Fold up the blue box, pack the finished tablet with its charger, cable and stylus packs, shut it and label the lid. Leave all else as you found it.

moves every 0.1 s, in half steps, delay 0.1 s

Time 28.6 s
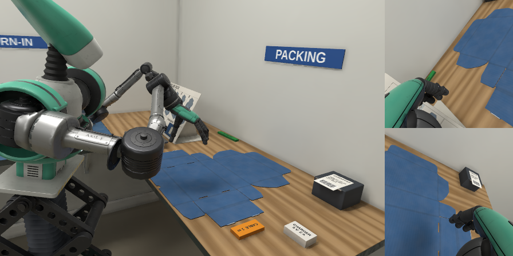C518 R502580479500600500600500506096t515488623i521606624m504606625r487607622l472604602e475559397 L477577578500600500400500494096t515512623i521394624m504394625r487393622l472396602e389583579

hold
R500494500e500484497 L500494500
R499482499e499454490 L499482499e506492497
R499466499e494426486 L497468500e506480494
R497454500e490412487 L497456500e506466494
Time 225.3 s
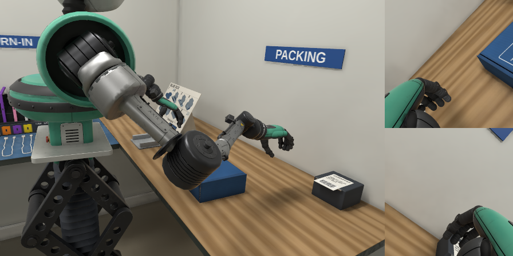C518 R582586474542588523577453542034t515522625i521571626m504571625r487572622l472574609e506555375 L482590552501600500403501475072t515497624i521409625m504409625r488409622l472407608e382512564

B520447500
B520448501
B517455501
R493494507 B513466500
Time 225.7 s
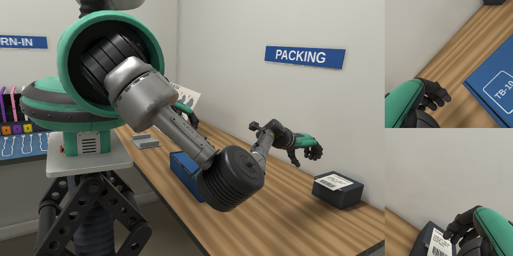C518 R600587457541588523578453542034t515522625i521571626m504571625r487572622l472574609e522555360 L500590534500600501403500475072t515497624i521409625m504409625r488409622l472407608e398513548

B507480500
hold
hold
hold
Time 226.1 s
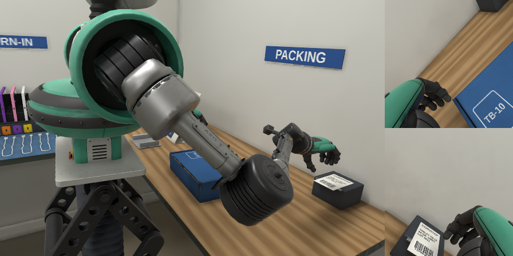C518 R607587450541588524578453542034t515522625i521571626m504571625r487572622l472574609e529555353 L507590527500600501403500475072t515497624i521409625m504409625r488409622l472407608e405513541

hold
hold
hold
hold
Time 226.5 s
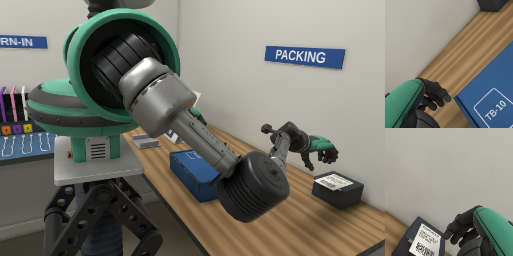C518 R606586451541588523578453542034t515522625i521571626m504571625r487572622l472574609e529555353 L506590528500600500403500475072t515497624i521409625m504409625r488409622l472407608e405512541

hold
hold
hold
R503522497507500487500
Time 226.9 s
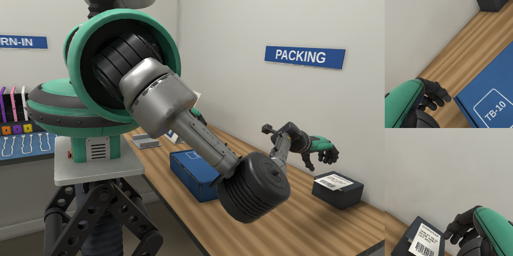C518 R606586451541588523578453542034t515522625i521571626m504571625r487572622l472574609e529555353 L506590528500600500403500475072t515497624i521409625m504409625r488409622l472407608e405512541

R504542499514502474500
R503556500517502469500
R503554503517500469500
R501552501514500472500
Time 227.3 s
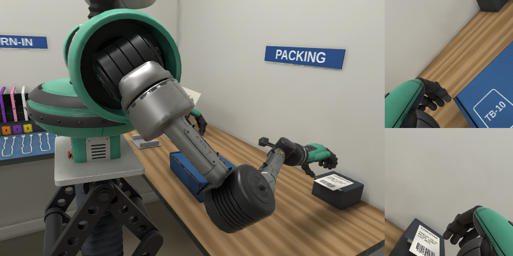C518 R608593451553580529570439537034t515522625i521571626m504571625r487572622l472574609e522563354 L506590528500600500403500475072t515497624i521409625m504409625r488409622l472407608e405513541

R500550500514502474500e442548538
R506548500513502476500e463530540
R511550506513502476500e492512542
R517544511513500476500e517494545
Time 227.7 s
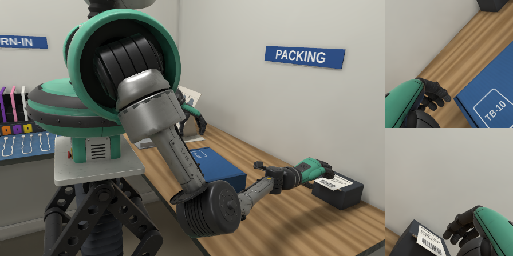C518 R609603451567565536558424530034t515522625i521571626m504571625r487572622l472574609e511572361 L506590528500600500403500475072t515497624i521409625m504409625r488409622l472407608e405513541

R527528518510498482500e534482548
R538510521507498490500e537476551
R538502521
R531498517501500499500
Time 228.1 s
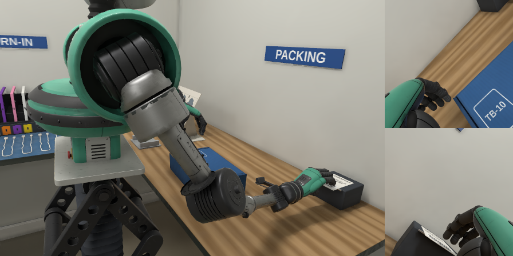C518 R615609454574554540547416525034t515522625i521571626m504571625r487572622l472574609e517569371 L506590528500600500403500475072t515497624i521409625m504409625r488409622l472407608e405512541

R520498508
hold
hold
R500498500t500503500i500496500m500497500r500497500l500497500
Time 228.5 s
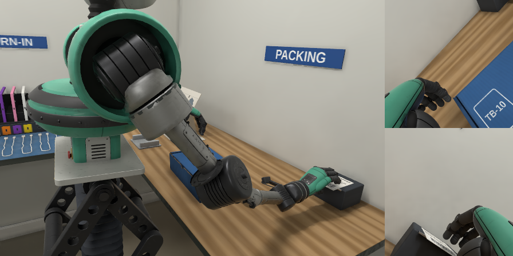C518 R619609457575553541547415525034t515522625i521571626m504571625r487572622l472574609e520566377 L506590528500600500403500475072t515497624i521409625m504409625r488409622l472407608e405513541

Rt500505500i500494500m500495500r500495500l500495500
R501500501t500505500i500494500m500495500r500495500l500495500
R501500501t500505500i500494500m500495500r500495500l500495500
Rt500505500i500494500m500495500r500495500l500495500
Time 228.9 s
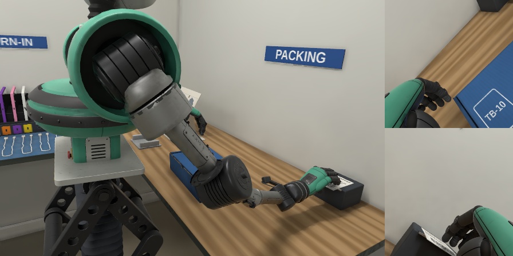C518 R620609457575553540547415525024t515527625i521565626m504566625r487567622l472569609e520566377 L506590528500600500403500475072t515497624i521409625m504409625r488409622l472407608e405513541

Rt500505500i500494500m500495500r500495500l500495500
Rt500505500i500494500m500494500r500495500l500495500
Rt500505500i500494500m500494500r500495500l500495500
Rt500505500i500494500m500494500r500495500l500495500
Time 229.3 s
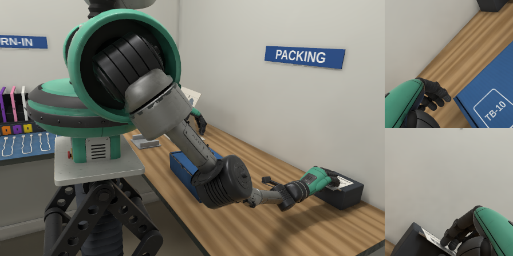C518 R620609457575553540547415525011t515533625i521557626m504559626r487560622l472562609e520566377 L506590528500600500403500475072t515497624i521409625m504409625r488409622l472407608e405513541

Rt499505500i500494500m500494500r500495500l500495500
R500500500t499505500i500499499m500494500r500495500l500495500
Rm500499500r500495500l500495500
Rt501506498i500494498m500498498r500492500l500492500
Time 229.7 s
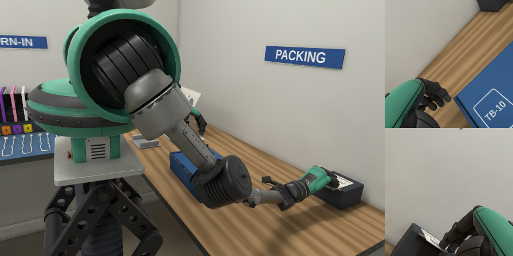C518 R619608457575553541547415524003t515536625i521554626m504554627r487554622l472556609e520566377 L506590528500600500403500475072t515497624i521409625m504409625r488409622l472407608e405513541

Rt502512495i499491497m500496497
Rt502515494i499489497m500494497r501497499
Rm500496498r501495498
hold
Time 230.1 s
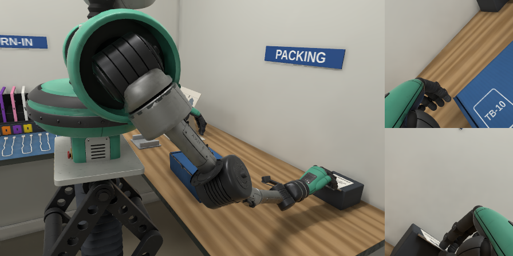C518 R619608457575552540546415525000t515539624i521552626m504553625r487551623l472549609e520566377 L506590528500600500403500475072t515497624i521409625m504409625r488409622l472407608e405513541

R500506500
R500504500
R500506500
hold
Rm501497499r502494497
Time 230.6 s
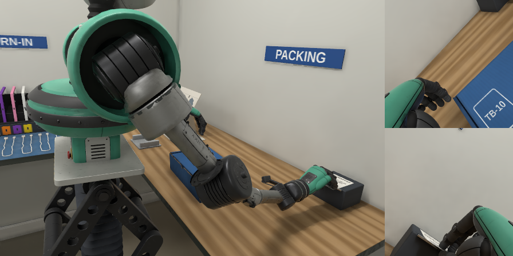C518 R619608457575552541546415525000t515539624i521552626m504553625r487550623l472549609e520566377 L506590528500600500403500475072t515497624i521409625m504409625r488409622l472407608e405513541

hold
hold
R492494497 L535494481500512500500t500495500i500505500m500505500r500504499l500505502
R482478493 L571488460500524500500t500492500i500508500m500508500r500507499l500508502
R473460487 L590484449500532500500t500497500i500501500m500501500r500506500l500506501
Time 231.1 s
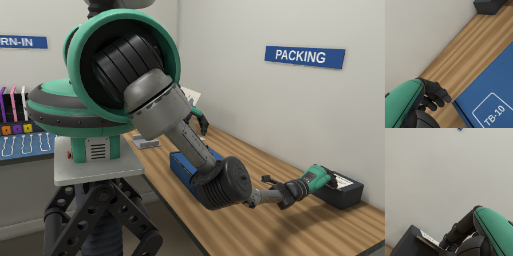C518 R619607457575552540546415525000t515540624i521552626m505552625r488549622l472549609e520567376 L511589526500600500402500481067t515495624i521412625m504412625r488411622l472409609e406514541

R472440483i499491496m500498499r500497498 L590482449500532500500t500490500i500505500m500502500r500506500l500505500
R467422482t501510496r500501500 L587482449500532500500t500497500m500504500
R459410482 L589482450501530499500t500492500i500511500m500511500r500507500l500506500
R445412485 L589482453501530499500t500490500i500512500m500512500r500511500l500511500
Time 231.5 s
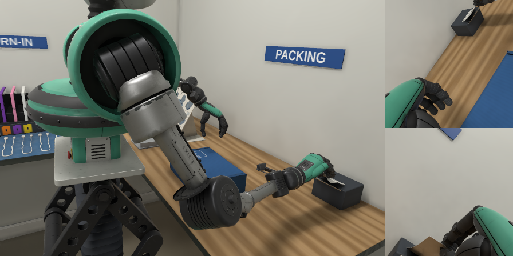C518 R612594453574553540547415525000t515541623i520551625m504553625r488546620l472549609e513572366 L529586515499600500400499504054t515487625i521418625m504417625r488418621l472416609e423529542

R432422492 L588484454499530499500t500490500i500512500m500512500r500512500l500511500
R412454509499504499500 L586484453499530499500t500490500i500511500m500512500r500511500l500511500e593520480
R395484526499506499500 L586482453501532499500t500490500m500506500r500506500l500505500
R393502537500506500500 L588482454501532499500t500490500i500506500m500505500r500505500l500505500
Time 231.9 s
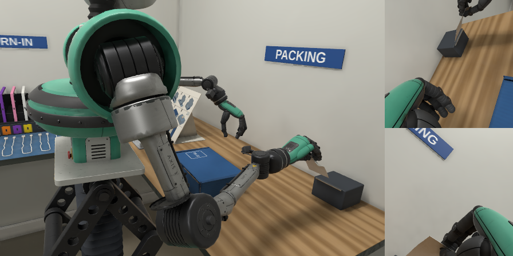C518 R596581453575553539547415524000t515541623i520551625m504553625r488547621l472549609e502576358 L548583505499600500403500525027t515475625i521433626m504433626r488432622l472430609e442536539

R396506540500506500500 L589484453500530497500t500496500i500506500m500505500r500505500l500506500
R394510541500506500500 L587484452499530499500t500496500i500506500m500505500r500505500
R398510537501506499500 L580482456501528499500t499495500i500506500m500506500r500505500l500506500
R434506524 L551488472501518499500i500506500m500505500r500505500l500506500
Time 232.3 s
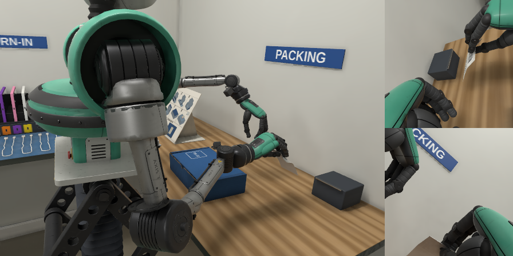C518 R574582461577553536549415522000t515541623i520551625m504553625r488547621l472549609e490580361 L566580496499600500412500547013t515468625i521441626m504438626r488438622l472436609e463537530

Lt500495500i500506500m500506500r500505500l500506500
Lt500495500i500507500m500506500r500505500l500506500
Lt500495500m500506500r500505500l500506500
Lt500495499i500502499m500503499r500505500
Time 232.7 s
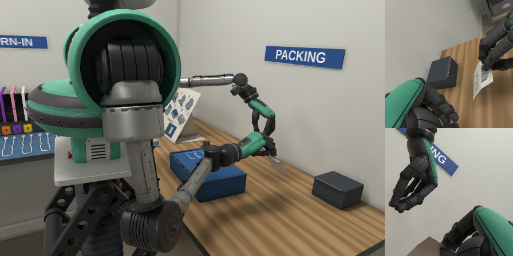C518 R569583463577553535548415521000t515541623i520551625m504553625r488547621l472549609e485582363 L570579493500600500414500551000t515461625i521448626m504446626r488444622l472444610e470537526

R500500500 Lt501490497i500506498m500503499r500504500
Lt502481492i499511495m500505497 B499501500
L500498500t503473487i499516493m500507497 B495506500
Lt504474487i498516493 B490512500
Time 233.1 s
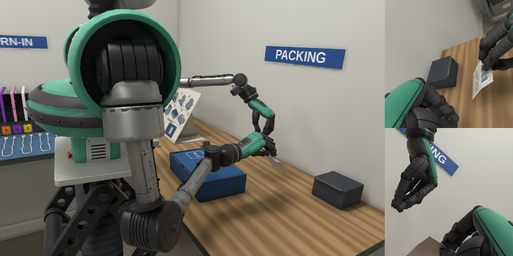C518 R569583463577553535548415521000t515541623i520551625m504553625r488547621l472549609e485582363 L570579493500600500414500551000t514456623i521449626m504450624r488449622l472447610e470537526

Lm501506497 B485519500
B481525500
Lt503484492i494509496 B476531500
Lt502489495i495506497m500505498 B473534500
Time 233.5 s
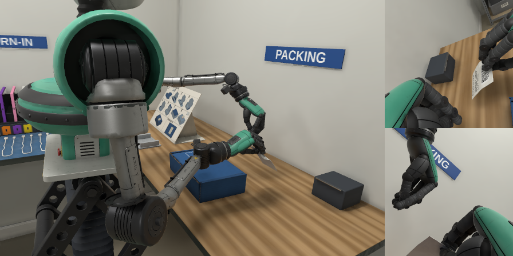C518 R559583468577553536548415521000t515541623i520551625m504553625r488547621l472549609e477582367 L560579498500600501414500551000t515447620i525455624m504450625r488449622l472447610e462537530

Lt503485492i496510495m500507497 B471537500
Li499513494 B470538500
Lt504487493i498511495m502507497 B469539500
Lt504488494m502506497 B469538500
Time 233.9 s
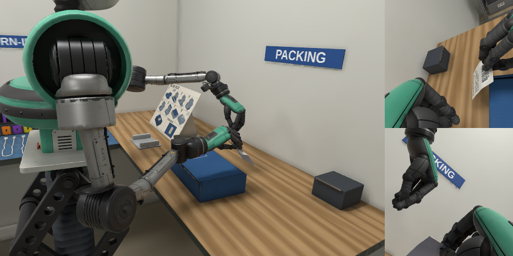C518 R541583477577553535548415521000t515541623i520551625m504553625r488547621l472549609e460582376 L543578508500600500414500551000t513446619i521452625m503449625r488449622l472447610e445537539

Lt504489494 B471536500
Lt503488494i495508496 B474533500
Lt501497499i495502499m500504498 B478529500
Lt503487493i496509495m500507496 B482523500
